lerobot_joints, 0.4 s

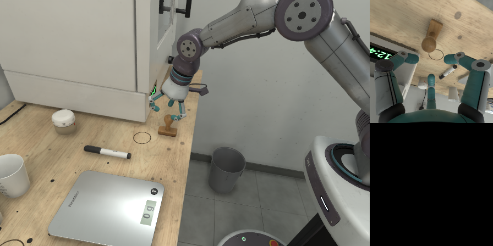R joints 18 48 80 37 -100, 533 -157 101, 24 -8 -97, 15 99 -4, 47, tips 0 -31 111, 26 15 111, -26 15 111. Torso joints 709. Camera 454 388 509, 3 -78 -63, -99 -13 12
{"j1.pos": 18.4, "j2.pos": 47.9, "j3.pos": 80.0, "j4.pos": 37.2, "j5.pos": -100.0, "grip.pos": 40, "thumb_x.pos": 0.0, "thumb_y.pos": -30.7, "thumb_z.pos": 111.4, "index_x.pos": 26.3, "index_y.pos": 15.2, "index_z.pos": 111.1, "middle_x.pos": -26.0, "middle_y.pos": 15.0, "middle_z.pos": 110.9, "t1.pos": 708.7}

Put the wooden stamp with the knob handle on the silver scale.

{"j1.pos": 19.6, "j2.pos": 48.3, "j3.pos": 81.0, "j4.pos": 36.1, "j5.pos": -100.9, "grip.pos": 39, "thumb_x.pos": 0.0, "thumb_y.pos": -30.1, "thumb_z.pos": 110.6, "index_x.pos": 26.3, "index_y.pos": 15.3, "index_z.pos": 111.0, "middle_x.pos": -26.1, "middle_y.pos": 15.2, "middle_z.pos": 110.8, "t1.pos": 708.8}
